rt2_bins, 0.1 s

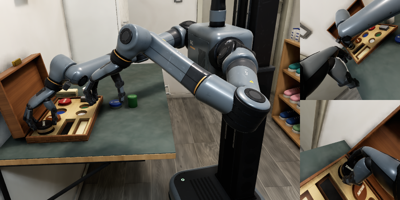R 757 110 850, 0 0 -100, 99 16 0, 50, tips 17 13 124, 26 79 125, 6 80 125, -15 73 121. L 522 217 963, 0 0 -100, -94 35 0, 72, tips 17 -2 124, 28 -91 125, 6 -91 125, -17 -91 121. Base. Camera 535 991 1296, -18 -89 -41, -98 21 -4

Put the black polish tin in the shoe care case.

0 128 128 127 128 128 128 163 128 128 128 128 128 128 128 128 128 128 128 128 128 128 128 128 128 128 64 128 128 128 128 128 128 128 128 128 128 128 128 128 128 128
